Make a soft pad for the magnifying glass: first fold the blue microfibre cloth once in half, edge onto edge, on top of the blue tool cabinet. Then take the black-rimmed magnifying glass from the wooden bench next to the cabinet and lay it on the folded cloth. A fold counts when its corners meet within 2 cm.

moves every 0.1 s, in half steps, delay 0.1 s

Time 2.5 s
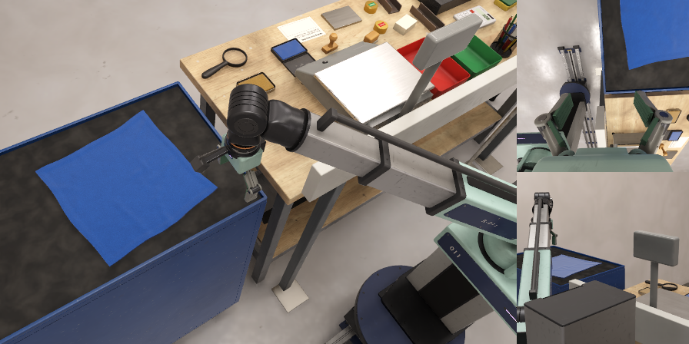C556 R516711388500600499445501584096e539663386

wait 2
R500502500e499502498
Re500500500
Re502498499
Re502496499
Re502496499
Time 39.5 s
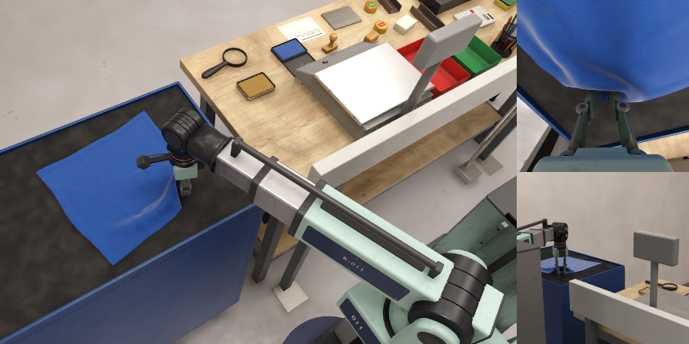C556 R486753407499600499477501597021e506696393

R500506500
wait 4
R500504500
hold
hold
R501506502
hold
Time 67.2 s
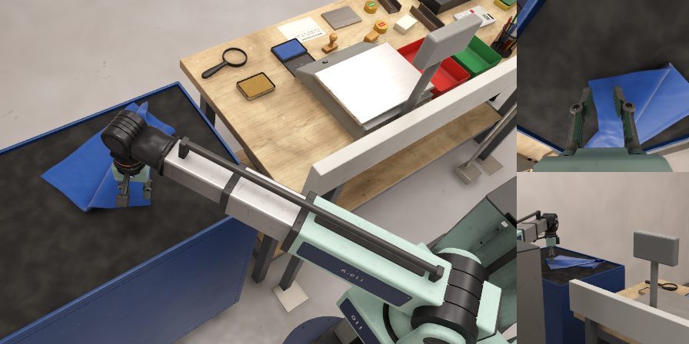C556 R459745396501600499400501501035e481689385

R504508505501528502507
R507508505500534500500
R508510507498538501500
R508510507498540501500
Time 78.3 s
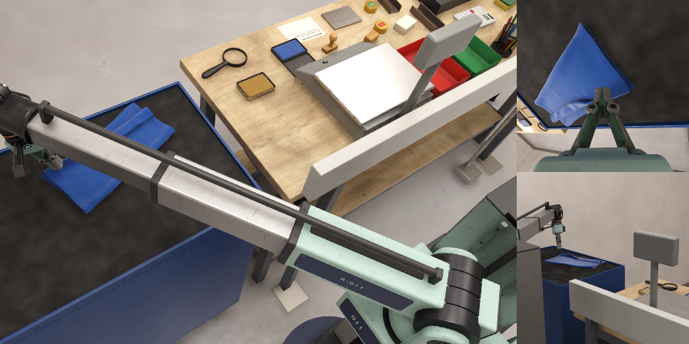C556 R410739409531595505407532479000e417686397

R504498500500502500500
hold
hold
hold
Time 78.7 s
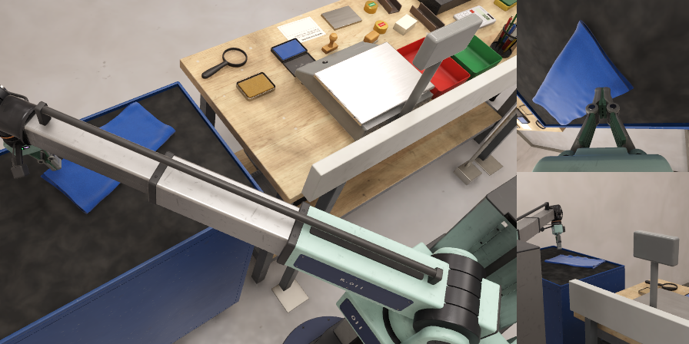C556 R410739409532595506408532478000e416686396

hold
R506494508501506502506
R513488518502512504508
R523484529501518506500
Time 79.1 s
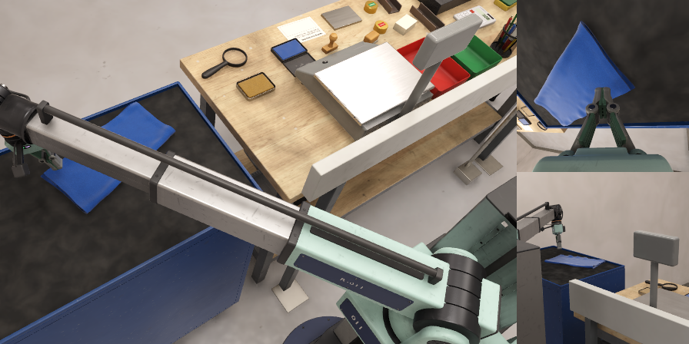C556 R411738410531595505407531481004e417685397

R530482534502524508507
R533482542503528510500
R537480549503532510506
R541480558503534510500
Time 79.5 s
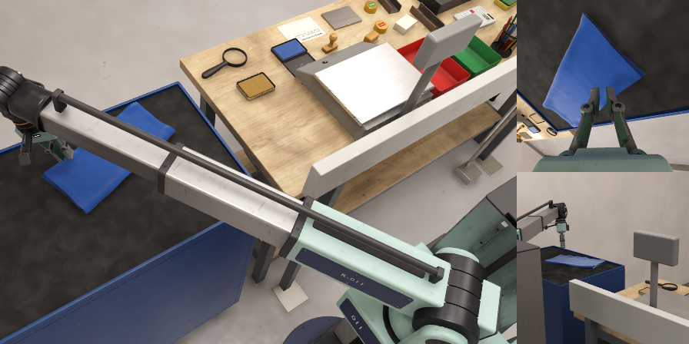C556 R415736415527596502404528493014e422683402

R543480561503536512506
R548482566503538512500
R550484567504540513506
R552490570504542513500
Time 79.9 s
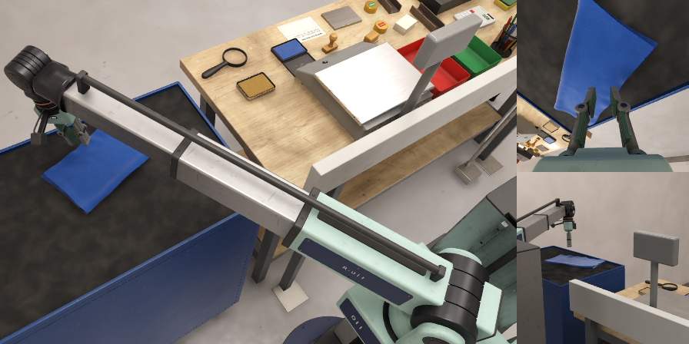C556 R423733425521598499403521514026e431679412

R552494570504544513506
R552498575504544513500
R551498578503542512505
R553498577503540512500
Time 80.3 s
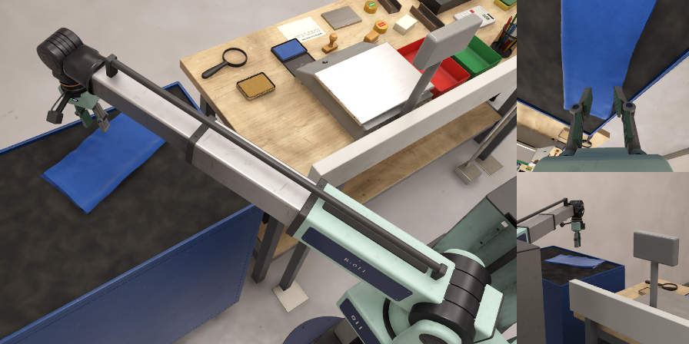C556 R431732437513599497408514537039e443677423

R552496575505540511505
R549496569505538511500
R545498565505536511504
R540500559503532510500
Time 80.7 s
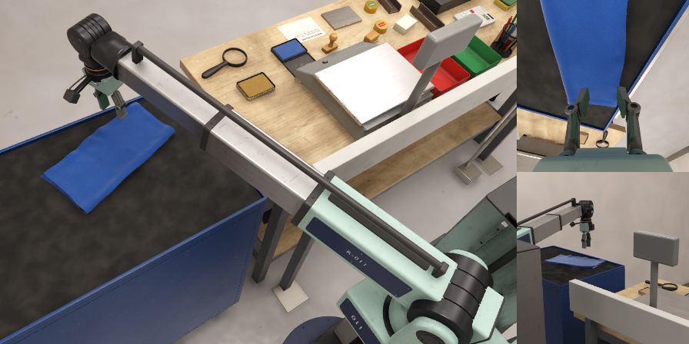C556 R439731449507600497418507557049e454677434

R537502553503528510500
R532500547502524508500
R525500537503520505500
R514498524502514504500
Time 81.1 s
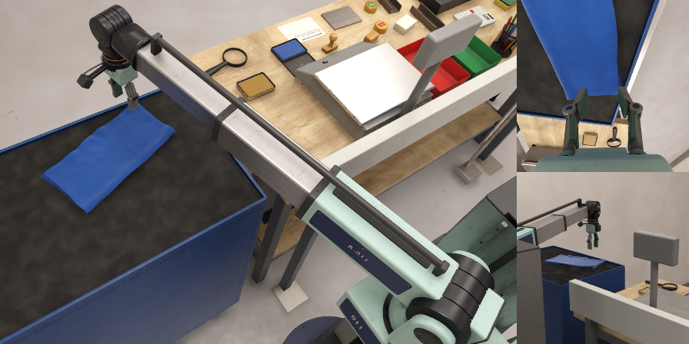C556 R445731457501600498428502569050e463677441

R508500512501506502505
hold
hold
R500500500
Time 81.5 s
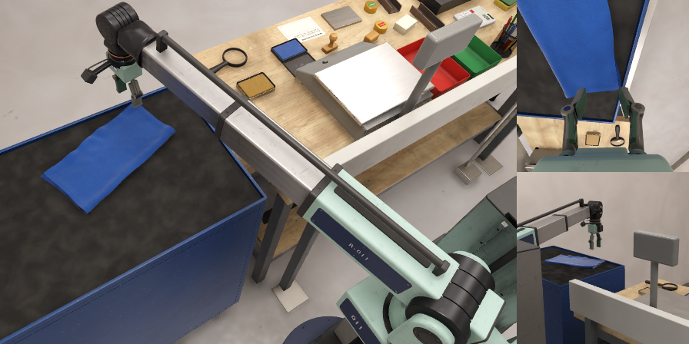C556 R447731460500600498431501572055e466677444

R500500500500500500497
hold
hold
R507500510
R515498522
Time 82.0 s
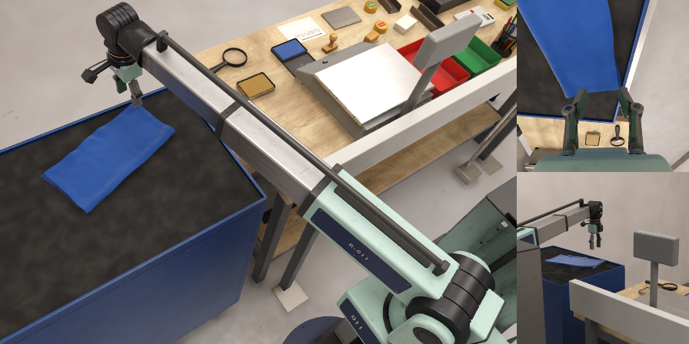C556 R447731460500600498431501572052e466677444

R525498532
R529498541
R533500550
R537500558
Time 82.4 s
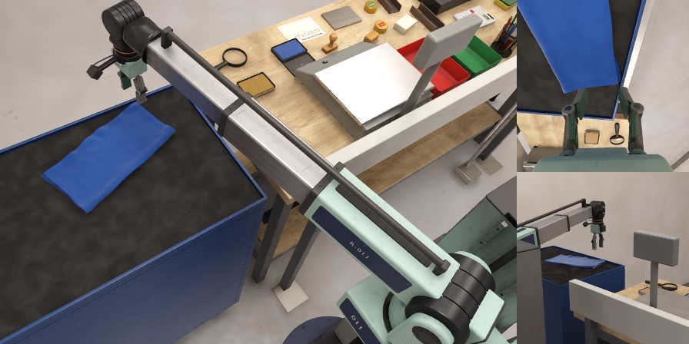C556 R450731464500600498431501572052e468676447

R541500562
R545498565
R549498569
R554500574
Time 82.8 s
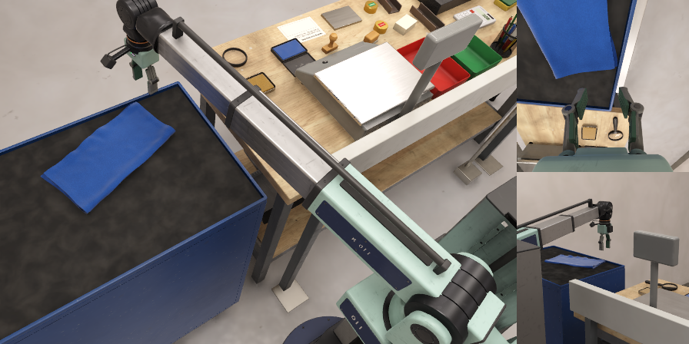C556 R456731473500600498431501572052e474676456

R559502580
R562506581
R561506584502500499500
R559508585
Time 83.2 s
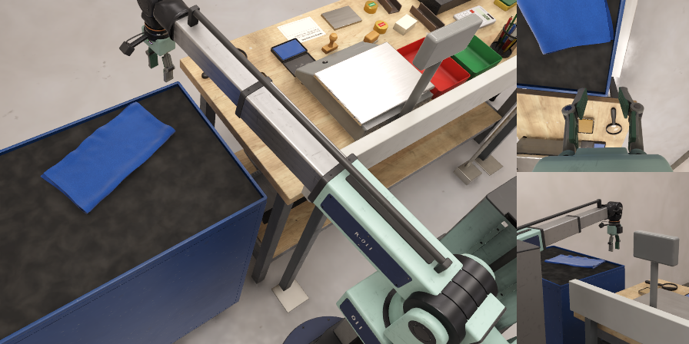C556 R465731486500600498431501572052e482676467

R557510586
R560512587
R562512588
R565512588
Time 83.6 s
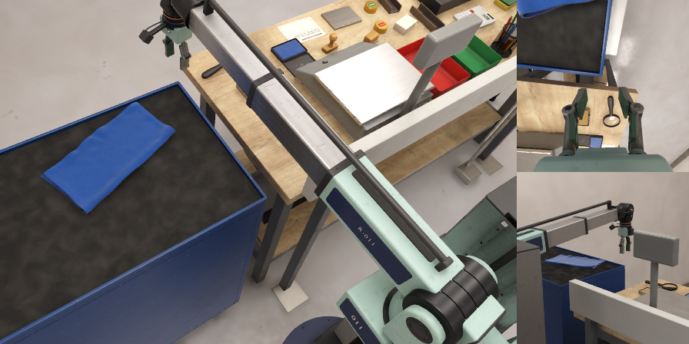C556 R476733501500600499431501572052e492678483

R566516586
R566522581
R564528578
R562532577
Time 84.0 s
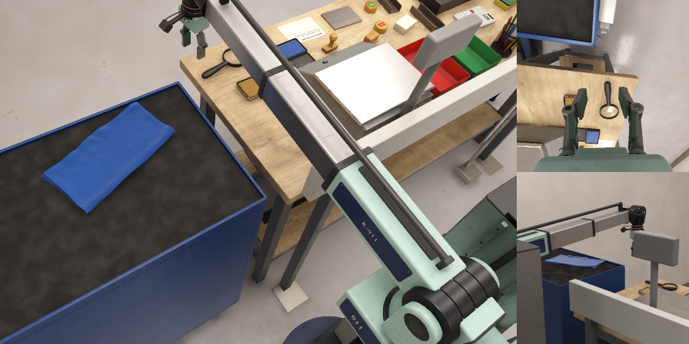C556 R485735514500600499431501572052e499680493

R557538572
R550546567
R544552559
R538556551
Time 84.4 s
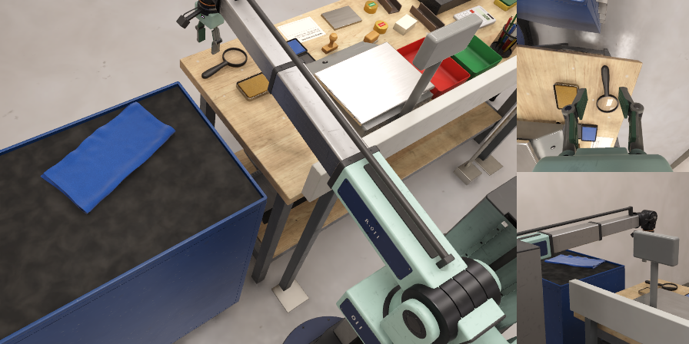C556 R495741525500600499431501572052e507685504

R532558542
R525560532
R516562523
R511560514
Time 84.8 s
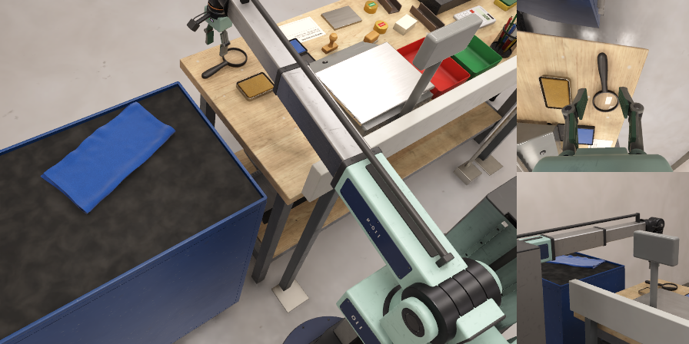C556 R500750533500600499431501572052e512693511

R508552507
R506544504
R503530501
hold
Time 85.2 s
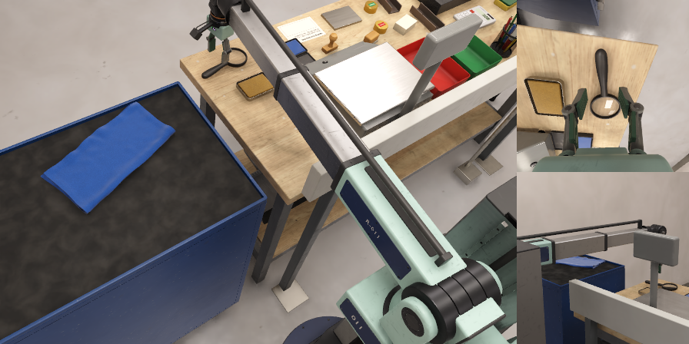C556 R502759535500600499431501572052e513702512

hold
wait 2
R500502500
R501506502
R501510502
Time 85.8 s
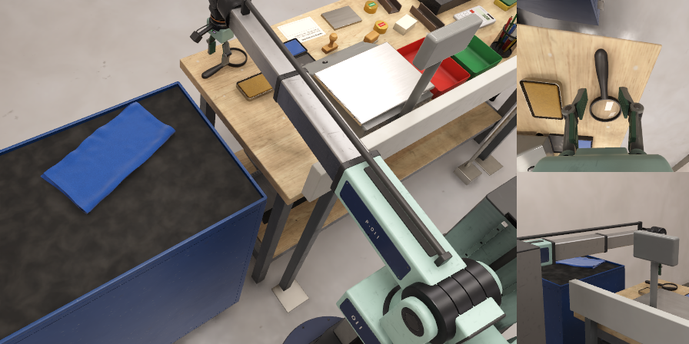C556 R502761535500600499431501572052e513703512

R501514502
R501516502
R499516503
R499516503
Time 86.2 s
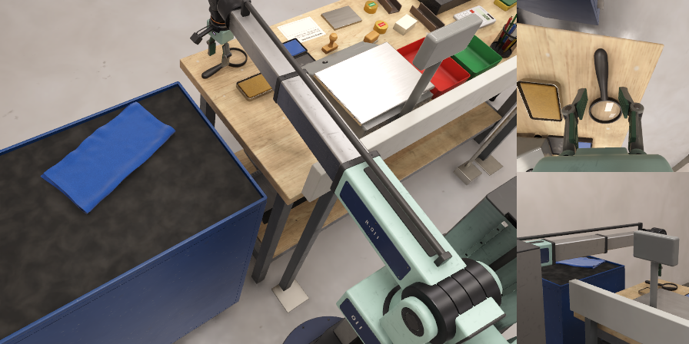C556 R502763535500600499431501572052e513705513

R499514503
R501514502
R501514502
R501516502
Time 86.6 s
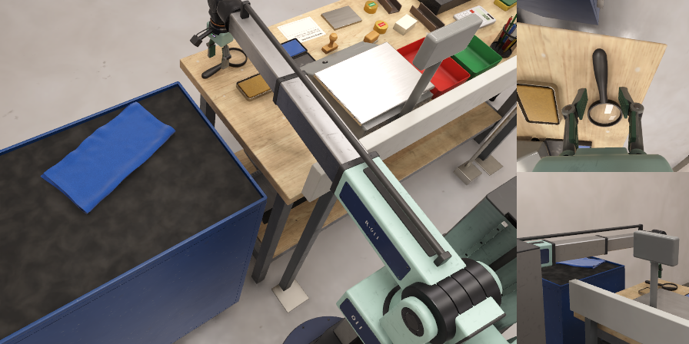C556 R502766535500600499431501572052e513708513

R500516500
R500516500
R500514500
R500514500
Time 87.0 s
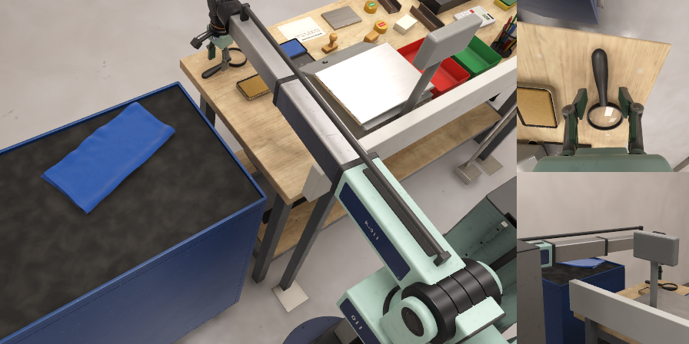C556 R502768536500600499431501572052e513709513

R499514498
R499514498
R499514498
R500514500
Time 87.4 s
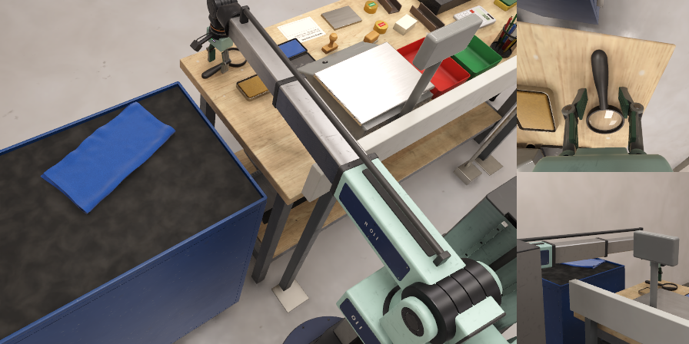C556 R502770535500600499431501572052e513711513

R501512502
R501512502
R500510500
R502508499
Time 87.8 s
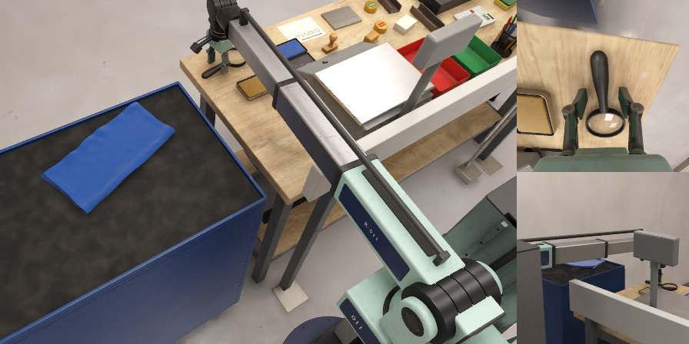C556 R502773536500600499431501572052e513714513

R500506500
R500506500
hold
R500504500
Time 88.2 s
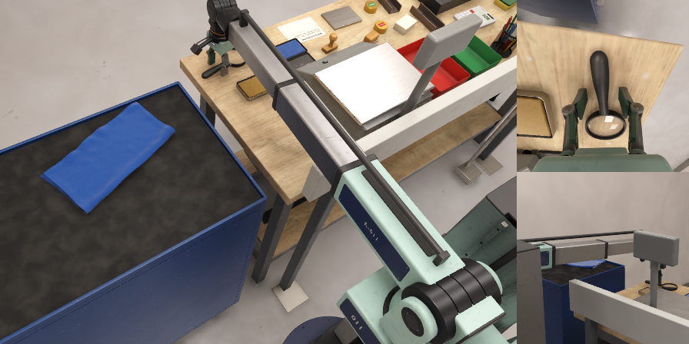C556 R502774536500600499431501572052e513714513

hold
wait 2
R500502500500500500472
hold
hold
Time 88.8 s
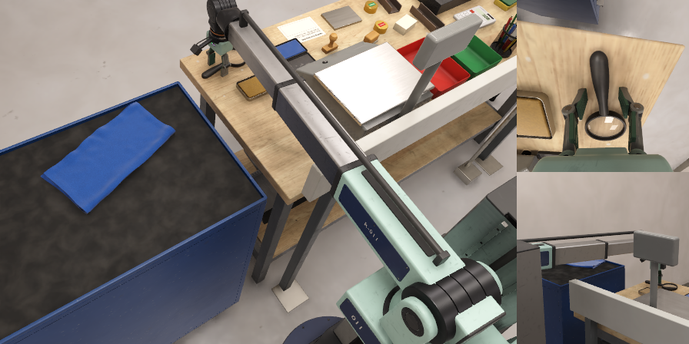C556 R502774536500600499431501572052e513715513

hold
hold
hold
R499506503500500500490
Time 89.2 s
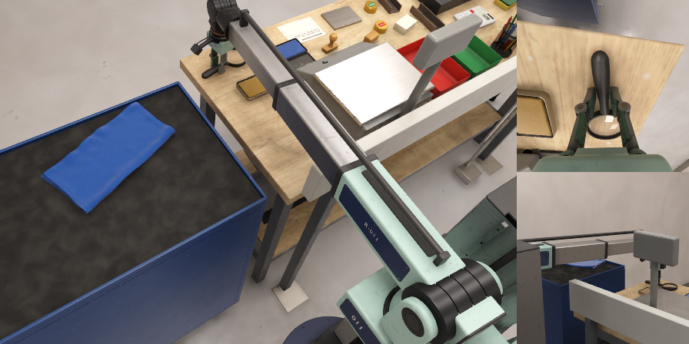C556 R502774535500600499431501572024e513714513

R497506504500500500490
R498506501500500500490
R498506501500500500490
R498506501500500500490
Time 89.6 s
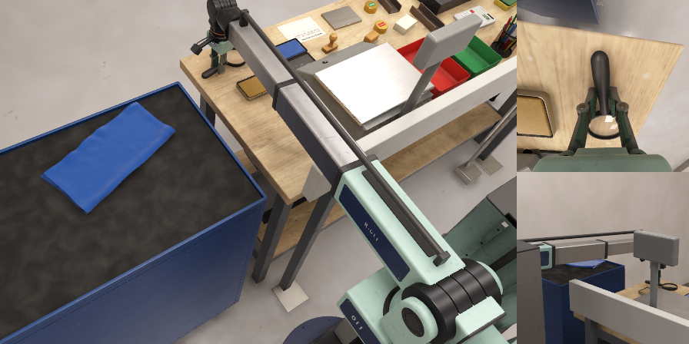C556 R502774535500600499431501572020e513714513

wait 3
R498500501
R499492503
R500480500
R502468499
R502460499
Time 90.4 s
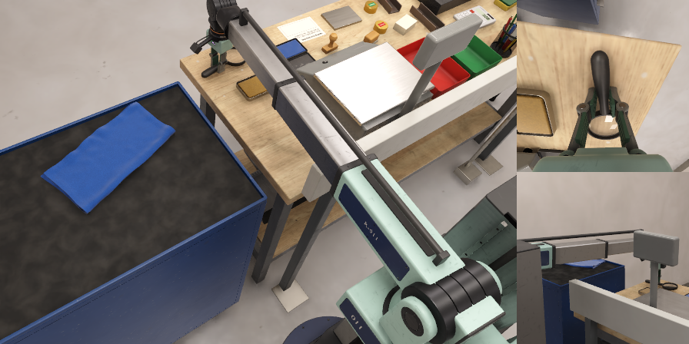C556 R502772536500600498431501572020e513713513

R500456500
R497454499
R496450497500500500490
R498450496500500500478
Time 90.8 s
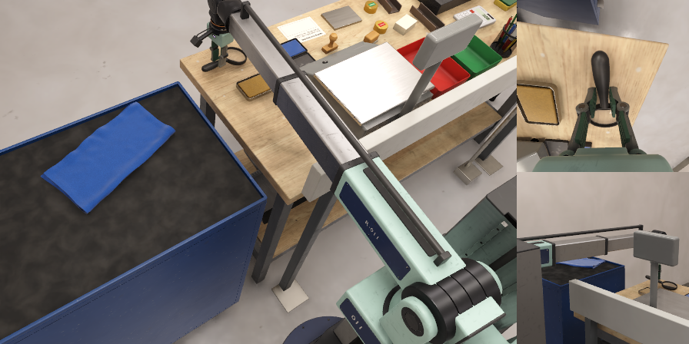C556 R502765535500600499431501572021e513707513

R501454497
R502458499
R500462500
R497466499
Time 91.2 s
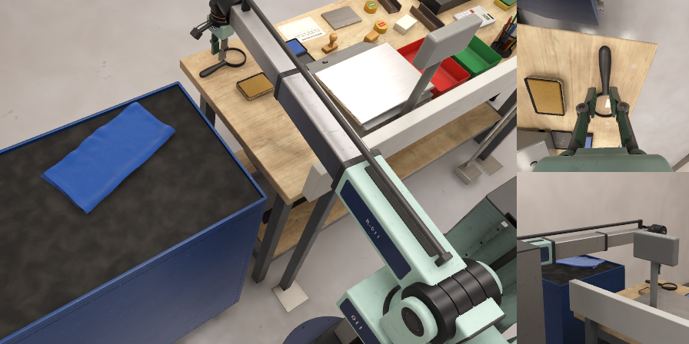C556 R502757535500600499431501572021e513699513

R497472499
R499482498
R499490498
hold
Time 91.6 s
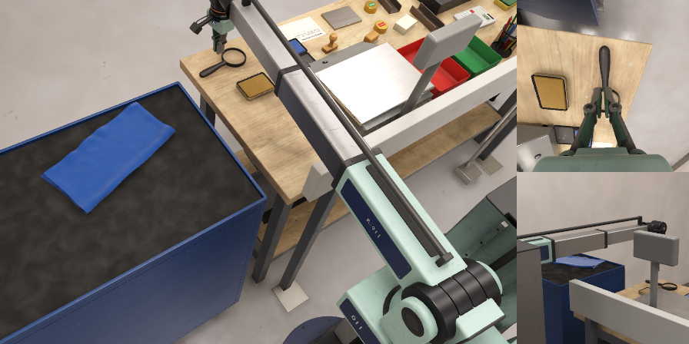C556 R502753535500600499431501572000e513696513

hold
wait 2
R503506505500500500538
R506512508
R509522514
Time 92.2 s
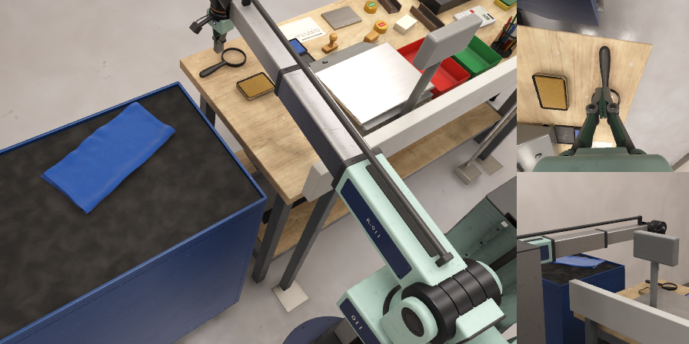C556 R502753535500600499431501572002e513696513

R510528515
R508534516
R508538516500502500500
R509540514
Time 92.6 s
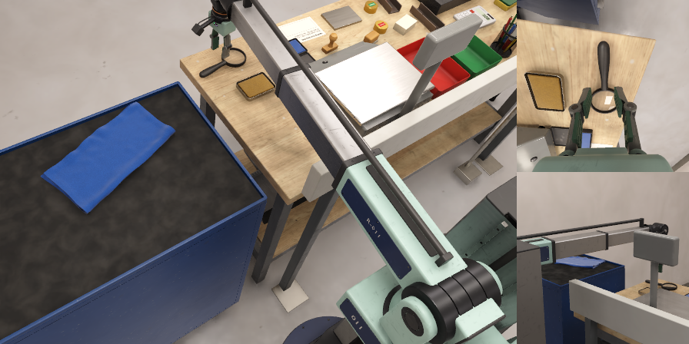C556 R503757537500600499431501572038e514699515

R508542512
R506540508
R503540507
R502534504
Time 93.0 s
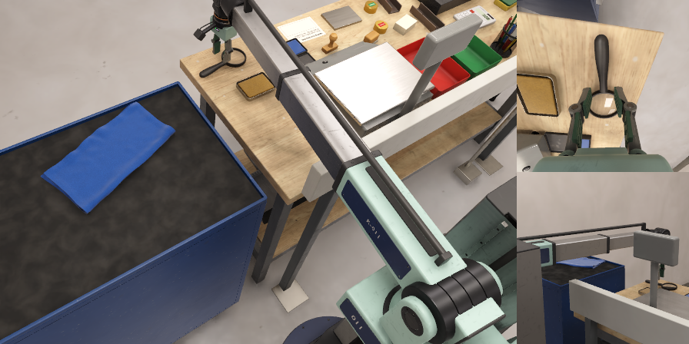C556 R504764539500600499431501573038e515705517

R501528502
R500516500
hold
hold
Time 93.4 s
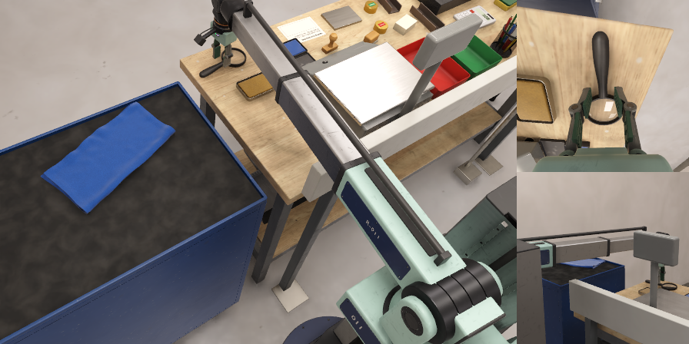C556 R505768540500600499431501573038e516710517

hold
R500502500500502500500
R499506498
R498510496
R496514497
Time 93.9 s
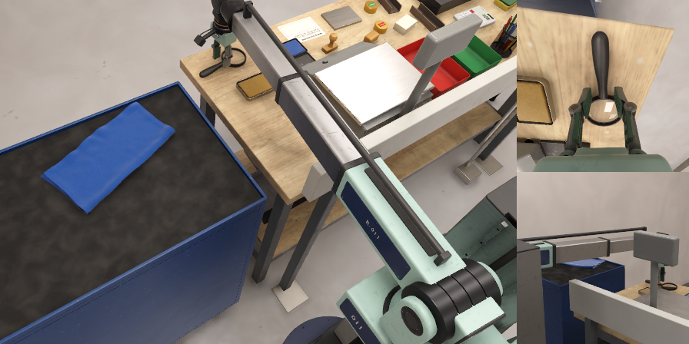C556 R505769539500600499432501573038e515711517

R496516497
R499516498
R499516498
R499514498
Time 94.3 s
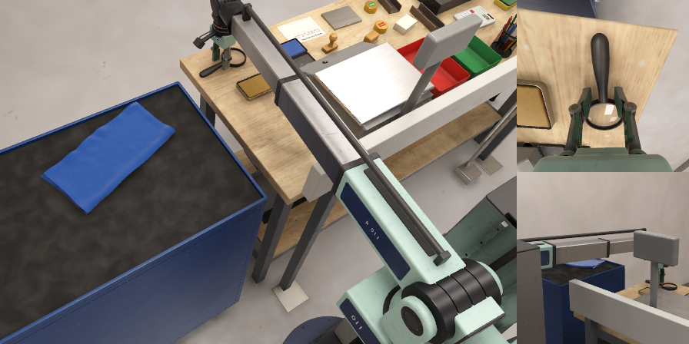C556 R504771539500600499432501573038e515712517

R499512498
R499510498
R499508498
R500508500
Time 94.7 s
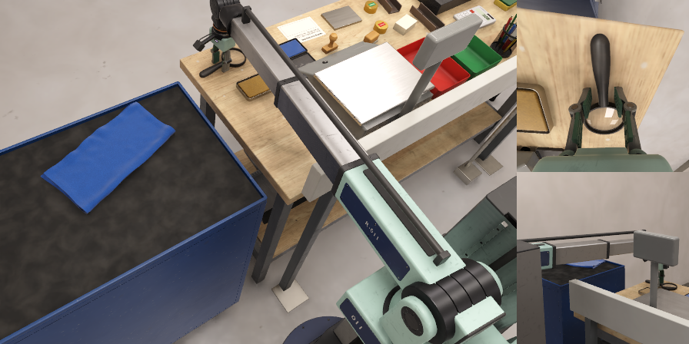C556 R504773539500600499432501573038e515714516

hold
R500500500
hold
hold
hold
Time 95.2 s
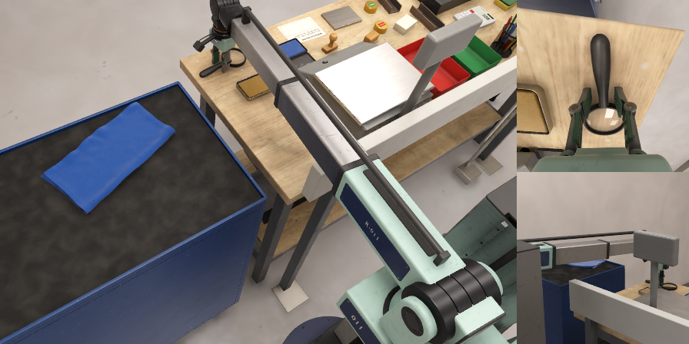C556 R504774539500600499432501573038e515714516

hold
hold
R500500500500500500483
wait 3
R498500501500500500479
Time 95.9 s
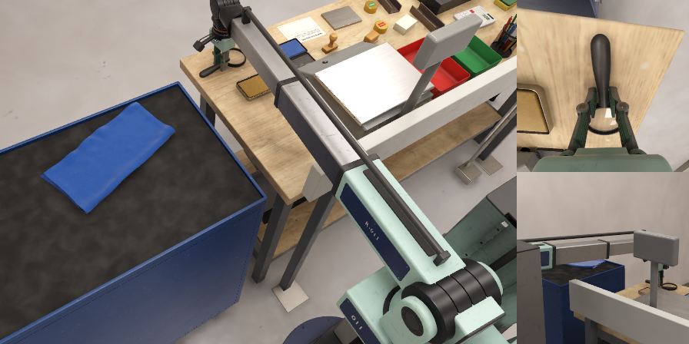C556 R504773539500600499432501573021e515714516

hold
hold
R500500500
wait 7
R500498500
R500496500
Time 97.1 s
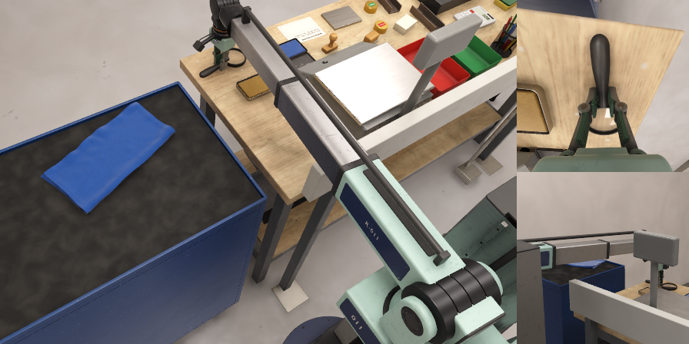C556 R504774539500600499432501573016e515714516

R500492500
R500490500
R500490500
R500490500
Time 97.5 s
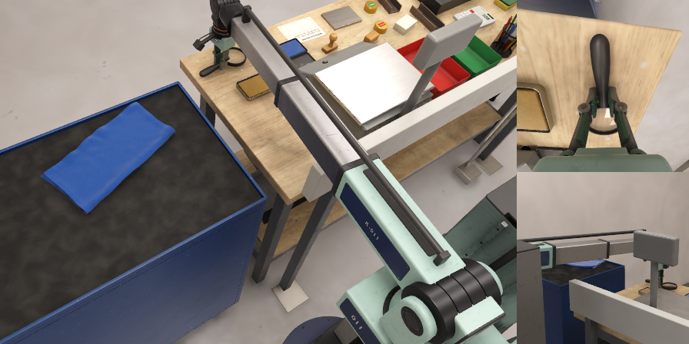C556 R504772539500600499432501573016e515713516

R500490500
R501488502
R501488502
hold
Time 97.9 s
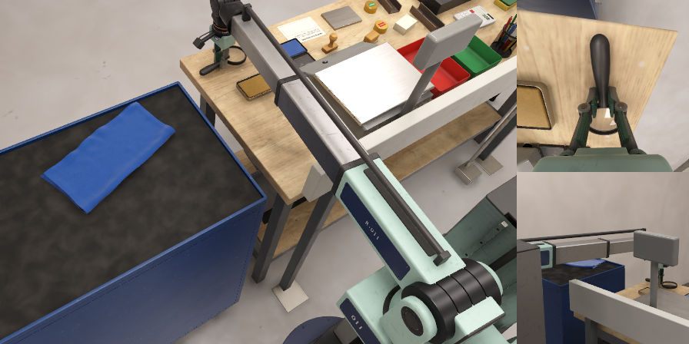C556 R504771539500600499432501573016e515712516

hold
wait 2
R502492499
R502484499
R502476499
